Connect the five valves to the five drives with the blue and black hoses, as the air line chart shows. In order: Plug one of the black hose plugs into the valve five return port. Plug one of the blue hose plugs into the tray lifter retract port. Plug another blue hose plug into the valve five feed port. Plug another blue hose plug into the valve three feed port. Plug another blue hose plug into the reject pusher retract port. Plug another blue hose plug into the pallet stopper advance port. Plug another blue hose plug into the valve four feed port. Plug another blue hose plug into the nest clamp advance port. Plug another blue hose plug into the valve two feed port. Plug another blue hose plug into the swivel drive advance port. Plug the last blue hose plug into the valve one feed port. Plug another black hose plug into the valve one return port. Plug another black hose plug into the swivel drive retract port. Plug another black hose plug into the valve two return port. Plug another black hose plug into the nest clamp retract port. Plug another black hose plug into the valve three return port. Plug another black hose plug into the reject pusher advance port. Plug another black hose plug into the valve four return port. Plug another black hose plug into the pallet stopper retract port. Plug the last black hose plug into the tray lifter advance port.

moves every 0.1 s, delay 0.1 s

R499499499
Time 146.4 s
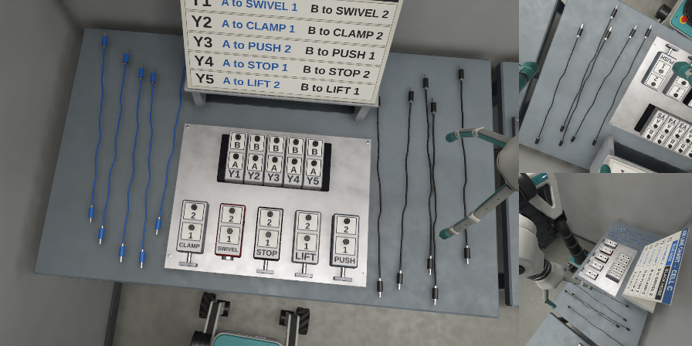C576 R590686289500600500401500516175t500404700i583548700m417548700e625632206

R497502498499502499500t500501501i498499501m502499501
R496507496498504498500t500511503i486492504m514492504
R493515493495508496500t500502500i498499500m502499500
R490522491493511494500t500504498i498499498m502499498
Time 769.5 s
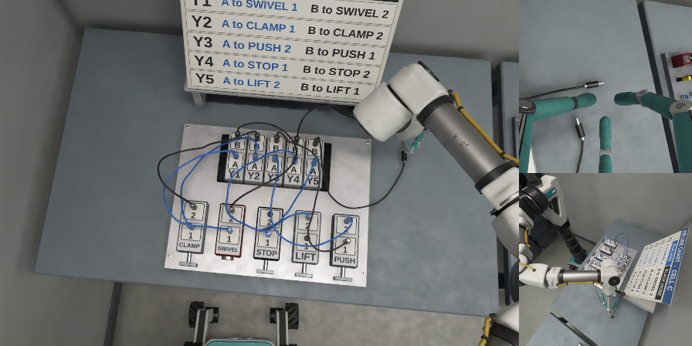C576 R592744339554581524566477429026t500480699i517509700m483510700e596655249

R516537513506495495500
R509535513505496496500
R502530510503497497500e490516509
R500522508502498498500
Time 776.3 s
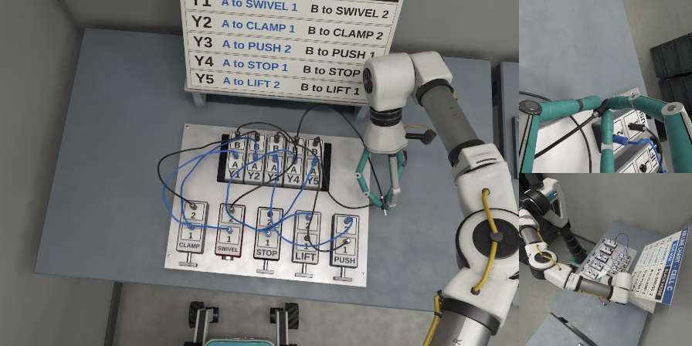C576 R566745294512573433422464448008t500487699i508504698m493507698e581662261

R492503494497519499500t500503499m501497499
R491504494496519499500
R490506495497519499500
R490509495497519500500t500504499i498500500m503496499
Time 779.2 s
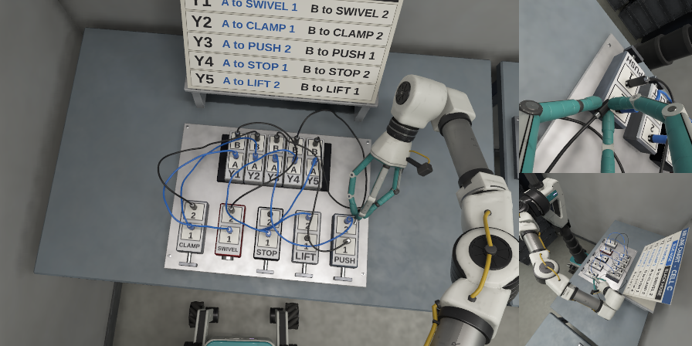C576 R556757290470566431407462504010t500488699i509506699m492509699e585678256

Rt500497500m497500500
Rt500499500i500499500m497500500
hold
Ri499499500m498500500
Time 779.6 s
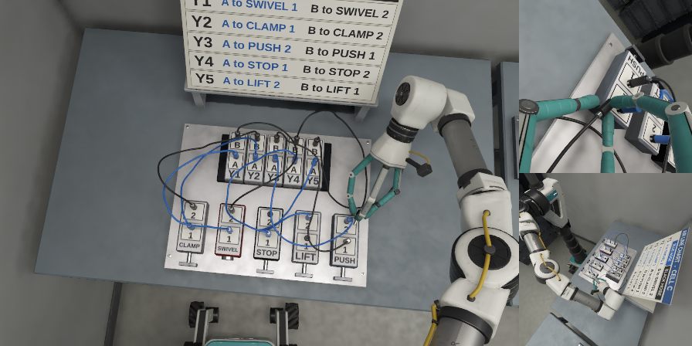C576 R556758290470566431407462504015t500485699i511507699m490509698e585678256

hold
Ri498498499
Rm501500500
Ri497497500
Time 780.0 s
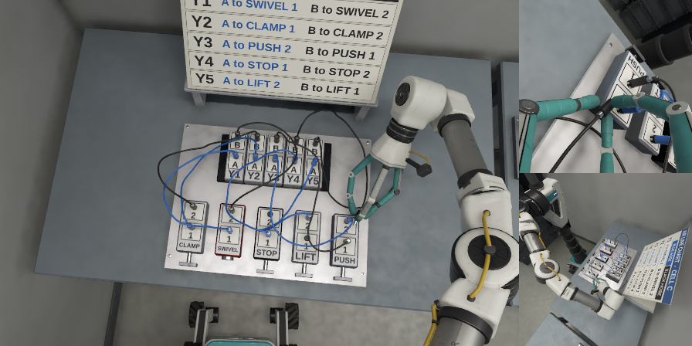C576 R556758290470566431407463504016t500485699i511508699m488509698e585678256

hold
hold
Ri497497500
hold
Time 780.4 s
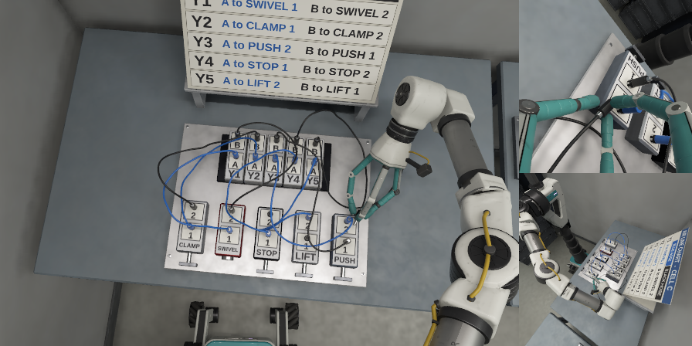C576 R556758290470566431407463504016t500485699i511507699m488509699e585678256

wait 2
R499502497i497496499m502500500
Rt500501501i500499501m500498501
R499503497t500501500i499498500m499498500
Rt500505498i492495497m506494497
R499502497m506495498
hold
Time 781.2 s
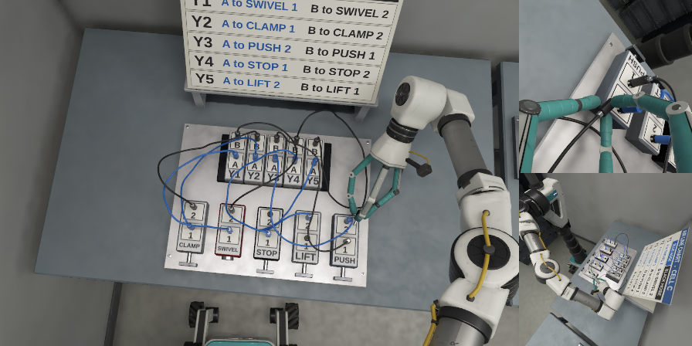C576 R556758290470566431407462504013t500487698i512507699m489507698e585679256

hold
Rm506497498
Rt500503499i490494497m507496497
Rt500505499i489493497m509495497
R499499497t500506498i487492496m510495496
R499497497t500506498i486492495m512494496
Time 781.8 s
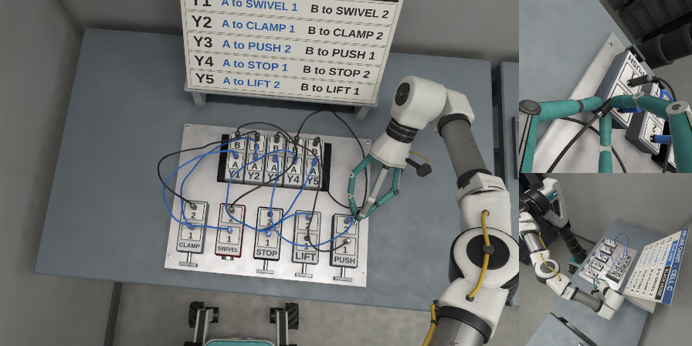C576 R556758290470566431407462504011t500489698i511507698m489506698e585679256

R499494497t500507497i484491494m513493494
R499491497t500508497i484491494m515493494
R499491497m516494493
Rt500505499i490496497m513496496
